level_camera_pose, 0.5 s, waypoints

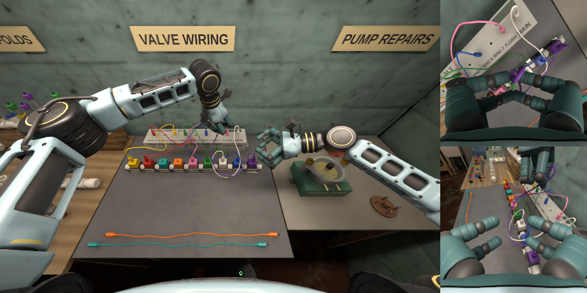R 117 371 318, -90 39 21, 23 1 97, 37, tips 19 -27 111, 19 27 111, -19 26 111, -19 -27 111. L -9 380 422, 14 97 19, 75 2 -66, 6, tips 19 12 107, 19 -10 106, -19 -4 110, -19 4 110. Base. Head 0 49. Camera 590, 0 75 66, 100 0 0
R529593329410539521523501597037t500500500i500500500m500500500r500500500 L498595356514597519575502434006t500500500i500500500m500500500r500500500 B500500500 E500500

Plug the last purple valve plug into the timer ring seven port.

R535598327433573517525500597038t500500501i500501500m500501499 L493616373510597523590501457000t500485485i500521477m500525468r500475468
